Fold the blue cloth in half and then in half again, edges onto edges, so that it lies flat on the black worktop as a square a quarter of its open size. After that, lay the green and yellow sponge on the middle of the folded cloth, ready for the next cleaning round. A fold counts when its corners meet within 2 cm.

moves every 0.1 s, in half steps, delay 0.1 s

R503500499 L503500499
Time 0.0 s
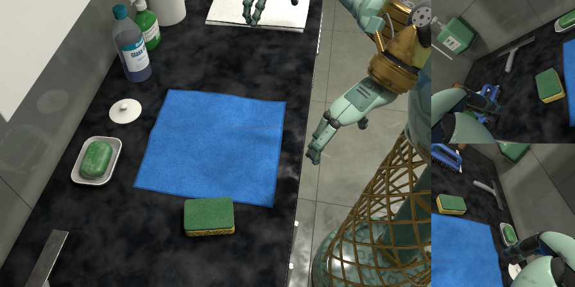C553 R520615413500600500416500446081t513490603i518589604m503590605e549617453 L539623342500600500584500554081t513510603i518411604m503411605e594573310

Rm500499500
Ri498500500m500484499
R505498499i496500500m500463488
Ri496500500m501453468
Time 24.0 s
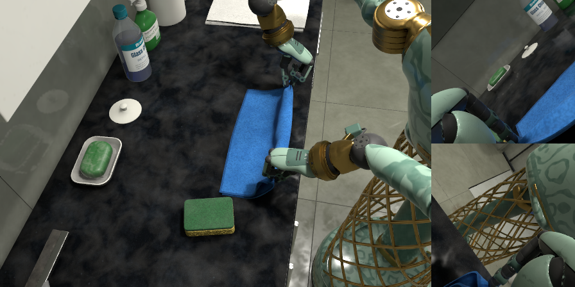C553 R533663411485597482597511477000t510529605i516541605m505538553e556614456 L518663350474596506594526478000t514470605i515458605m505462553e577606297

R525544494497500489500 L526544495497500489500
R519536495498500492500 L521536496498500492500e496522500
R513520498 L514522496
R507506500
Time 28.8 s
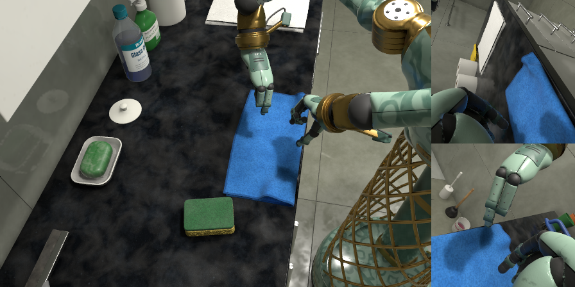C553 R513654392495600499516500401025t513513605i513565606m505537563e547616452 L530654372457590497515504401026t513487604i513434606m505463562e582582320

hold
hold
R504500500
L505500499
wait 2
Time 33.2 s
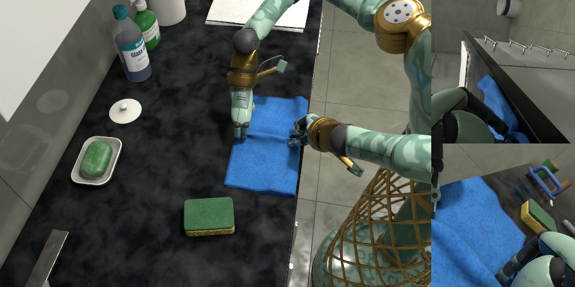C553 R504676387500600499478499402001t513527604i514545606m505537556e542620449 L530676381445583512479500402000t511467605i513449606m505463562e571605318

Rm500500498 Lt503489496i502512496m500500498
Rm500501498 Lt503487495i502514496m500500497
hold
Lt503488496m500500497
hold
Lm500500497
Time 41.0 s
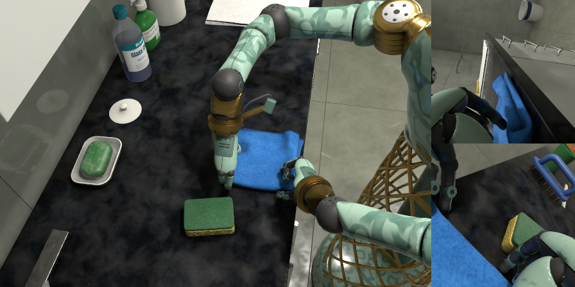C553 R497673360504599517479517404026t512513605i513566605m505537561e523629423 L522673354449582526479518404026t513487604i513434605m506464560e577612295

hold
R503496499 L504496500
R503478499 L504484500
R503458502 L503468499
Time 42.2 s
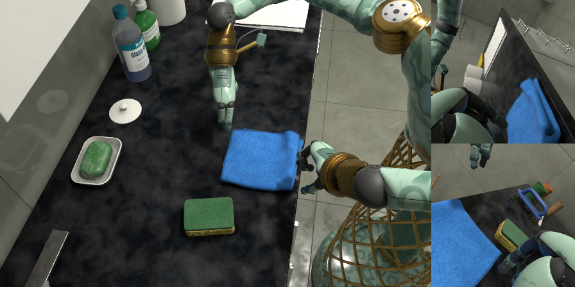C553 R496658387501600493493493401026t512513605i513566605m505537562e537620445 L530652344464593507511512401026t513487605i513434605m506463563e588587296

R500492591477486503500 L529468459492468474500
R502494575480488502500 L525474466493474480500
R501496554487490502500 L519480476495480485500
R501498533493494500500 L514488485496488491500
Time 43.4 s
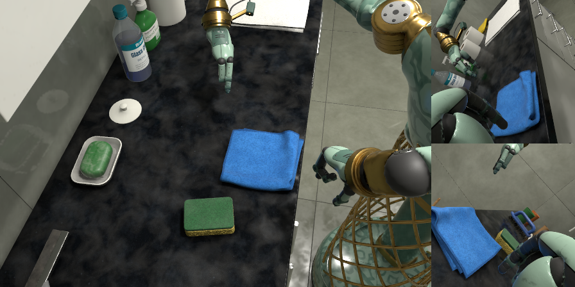C553 R495656408501597474505474404026t512513605i513566605m505537562e545617451 L537644334484599494539501408026t513487605i513434605m506463563e598574304

hold
L503500499
hold
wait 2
Le492512482
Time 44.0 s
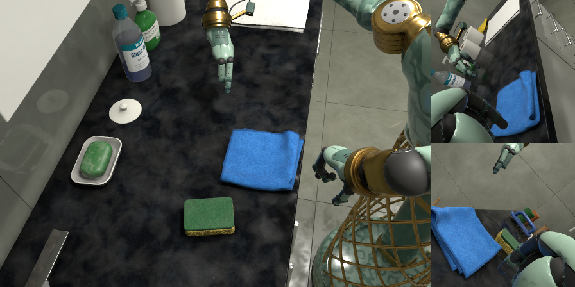C553 R495656408501597474505474404026t512513605i513566605m505537562e545617451 L537644334484599494539501408026t513487605i513434605m506463563e597574304

L504500500e493522464
Le493526461
Le492528465
Le491532464
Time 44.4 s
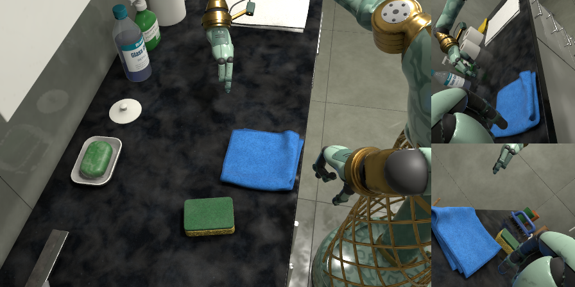C553 R495656408501597474505474404026t512513605i513566605m505537562e545617451 L537644334484599494539501408026t513487605i513434605m506463563e597577298

Le490534466
Le489538468
Le489542468
Le486548469
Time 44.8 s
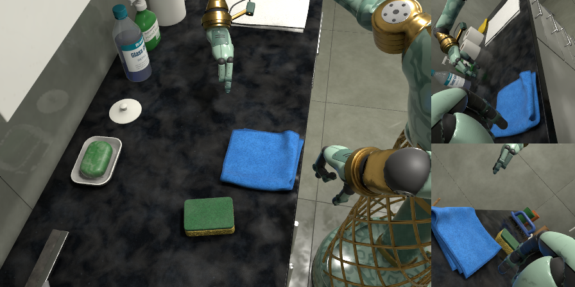C553 R495656408501597474505474404026t512513605i513566605m505537562e545617451 L537644334484599494539501408026t513487605i513434605m506463563e597583290

L504500498498502499500e485552470
Le485556475
L503502502499500502500e483554481
L499506513498504503500e478542494
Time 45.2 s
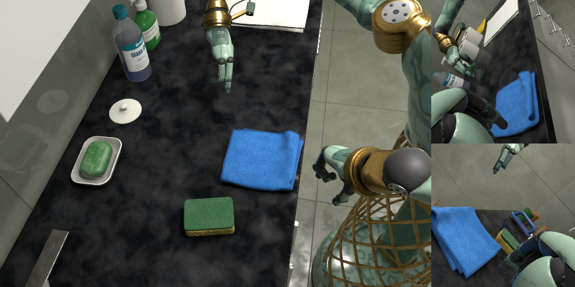C553 R495656408501597474505474404026t512513605i513566605m505537562e545617451 L537644334485599493538500408026t513487605i513434605m506463563e595594283

L494512529496512507500
L490520552493522512500
L485528573491530516500
L481534584490536517500
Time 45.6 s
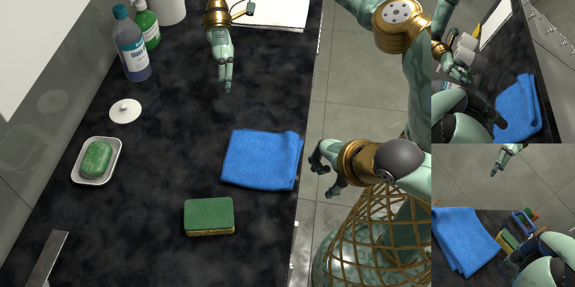C553 R495656408501597474505474404026t512513605i513566605m505537562e545617451 L535646340479597492530499405026t513487605i513434605m506463563e590599284

L480536590489540519500
L480538590488540521500
L480538590488540521500e449534579
L481540588489538519500e455544580
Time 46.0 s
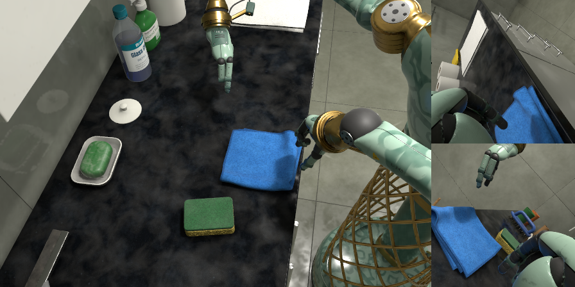C553 R495656409501597474505474404026t512513605i513566605m505537562e545617451 L529654360464593491503492400026t513487605i513434605m506463563e578602298

L483544580490536517500e463554578
L493552552493524512500
L501556522498510508500
L508546502
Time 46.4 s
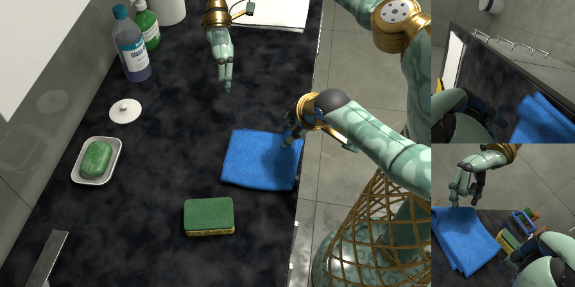C553 R495656409501597474505474404026t512513605i513566605m505537562e545617451 L525664376452588494480483403026t513487605i513434605m506463563e570611313

L513534494
L517526491
L517522494
L511514497500502500500
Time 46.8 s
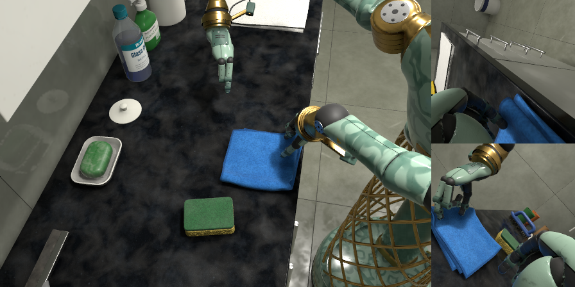C553 R495656408501597474505474404026t512513605i513566605m505537562e545617451 L526672376451587495479483404026t513487605i513434605m506463563e570614312

hold
L505500499
Li500500501
hold
L506500497
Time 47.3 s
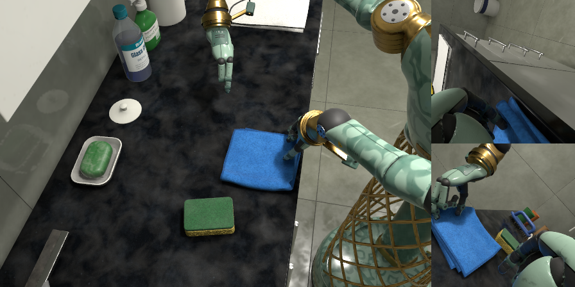C553 R495656408501597474505474404026t512513605i513566605m505537562e545617451 L527674376451587496478483404026t513487605i513434605m506463563e570615312

L507500495
L509500496
L509500496
L509500496
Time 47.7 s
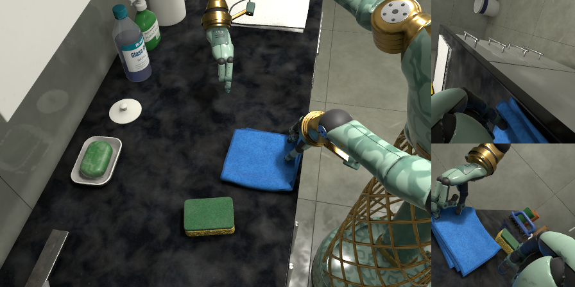C553 R495656408501597474505474404026t512513605i513566605m505537562e545617451 L528674375451587496479483404026t513487605i512434606m506463563e570614311

L509500496i501500500
L508502498
hold
hold
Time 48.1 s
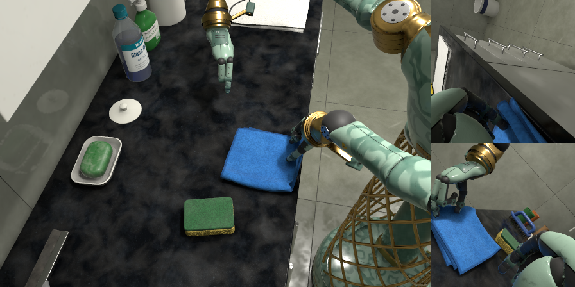C553 R495656408501597474505474404026t512513605i513566605m505537562e545617451 L529674375451587496479483404026t513487605i513435606m506463563e571613311

R509504489500510496500 L505492499
R514510476499522490500 L505486499
R520516463498534487500e520484509 L504482500
R525520454498544483500e522478510 L506480501
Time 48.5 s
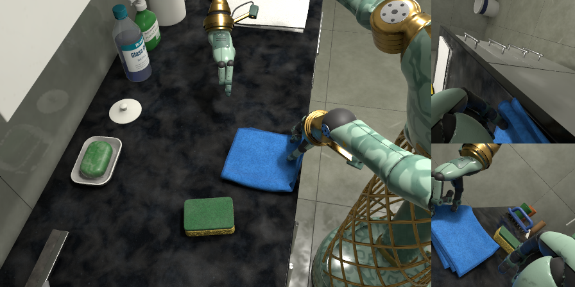C553 R496657406503596474496474404026t512513605i513566605m505537562e546616452 L529672375451587496478483404026t513487605i513435606m506463563e571612310

R529524447498550480500e523476509 L509484505498500503500
R528528444497552477500 L511490509497500505500
R525534450498550480500 L514494513496500507500
R521536457497542485500 L514498515498502508500e498492515
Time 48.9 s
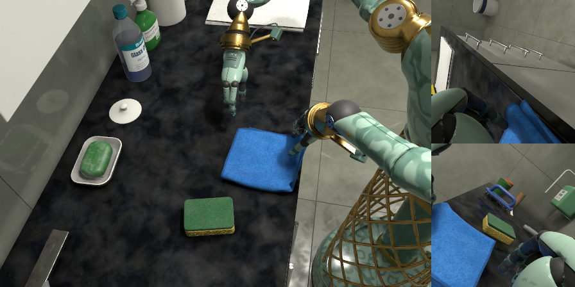C553 R502663395507595471459476412026t512513605i513566605m505537562e552611454 L530669376449586495479481404026t513487605i513435606m506463563e571610311

R513536473498524492500 L514500515498502508500e497500512
R506534490498508496500 L512500512496500507500e498496515
R502522497 L509500505498500503500e498498511
Le499500506
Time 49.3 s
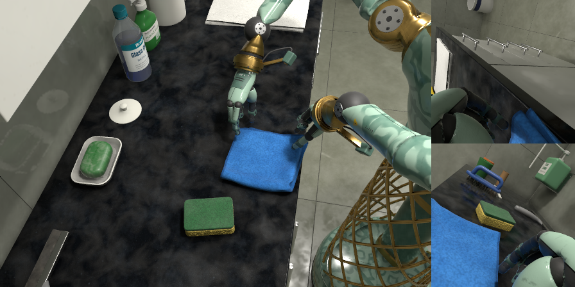C553 R504671389508594468441479422026t512513605i513566605m505537562e550610453 L532669379445583493479478405026t513487605i513435606m506463563e571607314

R503500499502500501500 L505500499
hold
hold
hold
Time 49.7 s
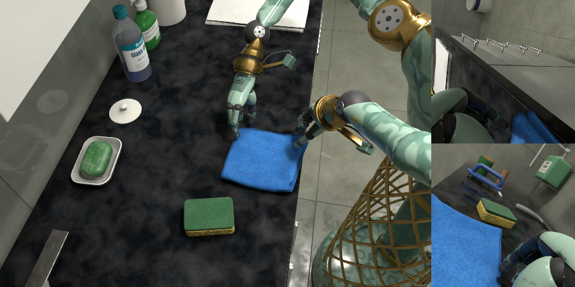C553 R504672389508595468441479422026t512513605i513566605m505537562e550611453 L532669379445583493479478405026t513487605i513435606m506463563e571606314

R503498499
R505500499 L504508500
R506506497 L503520499
R506512497 L504526498
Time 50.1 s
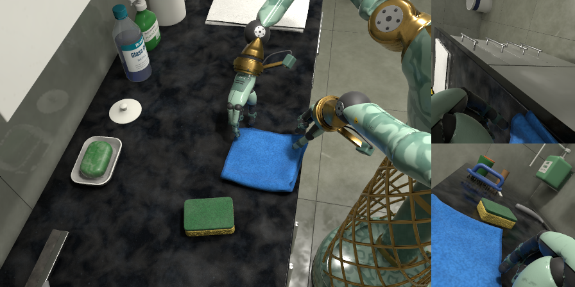C553 R504672389508595469441479422026t512513605i513566605m505537562e550611453 L532670379445583493479478405026t513487605i513435606m506463563e571607315

R505512499 L505524499
R504510498 L505516499
R503508499 L505510499
L505506499
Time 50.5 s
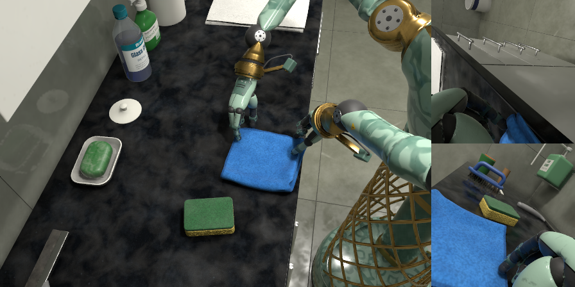C553 R505675389508595468441479422026t512513605i513566605m505537562e549612453 L532674379445583493479478405026t513487605i513435606m506463563e570609315

R500502500
R496502500 Li499500500
R493502500
R493502500
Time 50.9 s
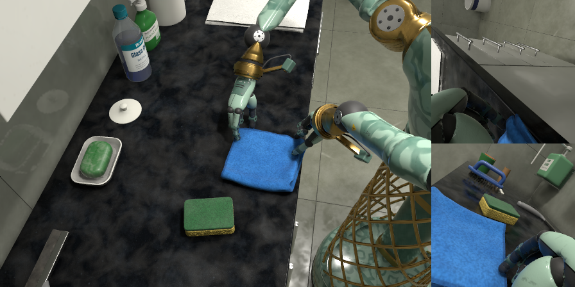C553 R504675389509595469441480422025t515513605i513566605m505537562e549612453 L532675379445583493479478405026t513487605i513434606m506463563e570609315

R493502500
R493500500t496500499
R493500500
R496500500t496500499
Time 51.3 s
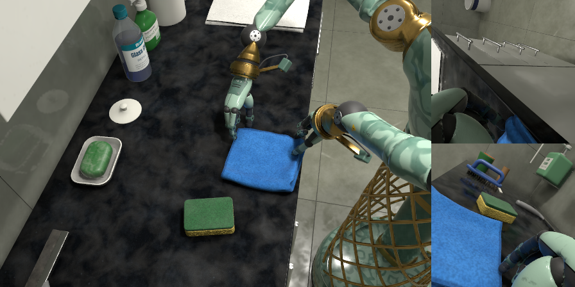C553 R502675390509595469441480422025t514513604i513566605m505537562e548613452 L532675379445583493479478405026t513487605i512434606m506463563e570610316

R498500499t496499500
hold
hold
hold
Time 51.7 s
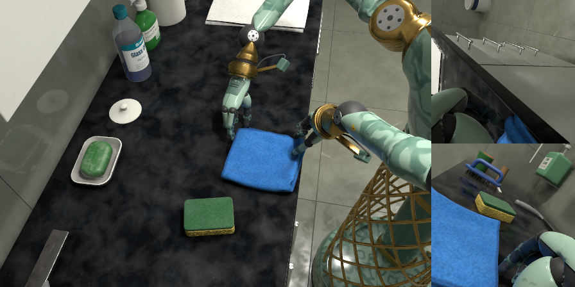C553 R501675390508595469441480422025t513513604i513566605m505537562e548614452 L532675379445583493479478405026t513487605i512434606m506463563e570609316

hold
R503490499t497489500i500508500 L503498499
R503482499500502500500t497483500i500512500 L503494499
R502484497504506498500t501487500 L504490500
R504492493506510494500t502495500 L507490500
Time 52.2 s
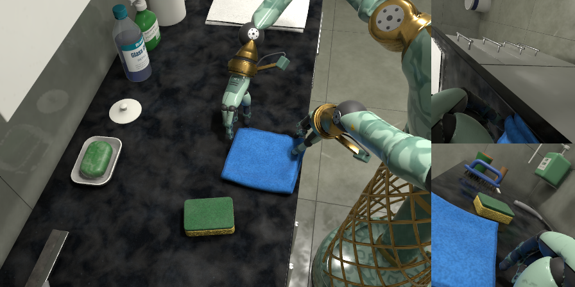C553 R501673390508595469440480423037t510505604i513572605m505537562e548613453 L532674379445583493479478405026t513487605i512434606m506463563e570609315

R502498492508518491500t503500500 L505490499
R501500491511524490500 L505490499
R502502489512524488500t501501500 L505492496
R500502488511522490500e489510496 L505492496
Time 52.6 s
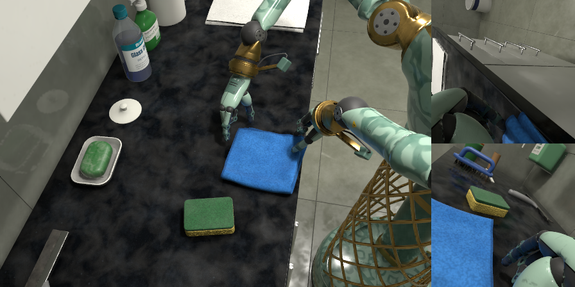C553 R501673389511596473430488430045t513500604i513578605m505537562e547610451 L532672379445583493479478405026t513487605i512434606m506463563e570608315

R500502493507516492500e490518497 L505492496
R500500496505512496500 L504494498
L504496498
hold
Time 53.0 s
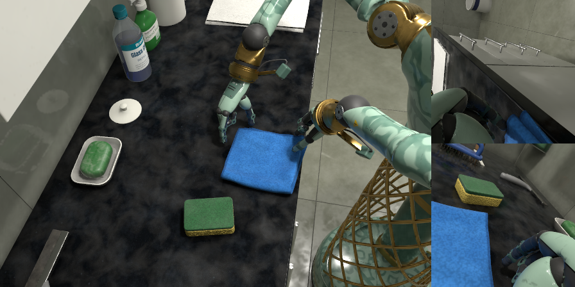C553 R500673388514596478421497438044t513500604i513578605m505537562e546610451 L532670378445583493479478405026t513487605i512434606m506463563e571607314

hold
hold
hold
R502508497 L505512499
R503514495 L504522498
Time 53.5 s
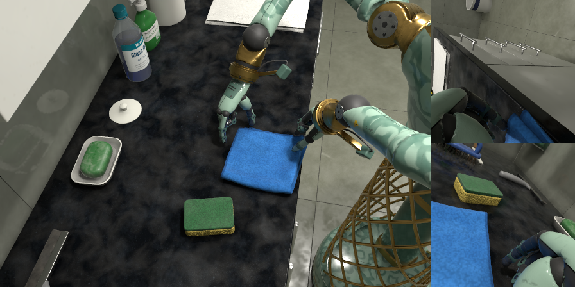C553 R500673388514597478421497439044t513500604i513578605m505537562e546610451 L532670378445583493479478405026t513487605i512434606m506463563e571607314

R505516496 L503522499
R505514496 L503516499e496520502
R504510498 L505510499
hold
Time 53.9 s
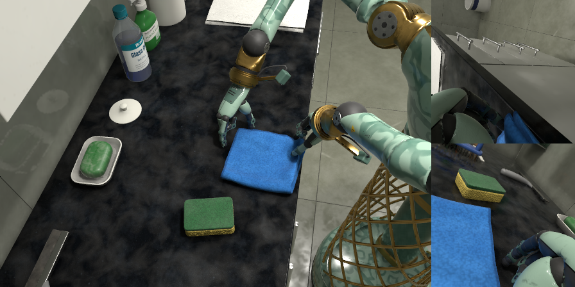C553 R500676387514597478421497439045t513500604i513578605m505537562e545612450 L532675378445583493479478405026t513487605i512435606m506463563e570609315

R500504500 Li501500500
R496504500
R495504501
R495504501t497502500
